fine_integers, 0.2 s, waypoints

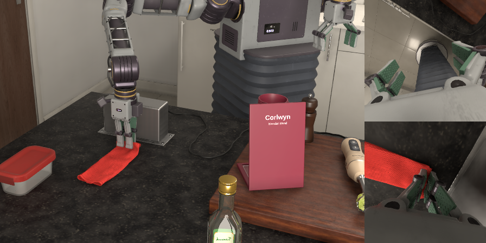R 393 -707 34, 0 0 -100, -71 70 0, 7. L 430 -6 270, 0 0 -100, 0 -100 0, 112. Camera 1790 -1124 761, -84 36 -41, 39 92 2
39304,-70729,3403,12075,-28948,15,664,42991,-648,27003,-31395,-8,29,11200

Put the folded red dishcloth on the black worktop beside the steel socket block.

39285,-70775,3397,12074,-28948,12,2772,43007,-661,27003,-31406,-10,14,11200
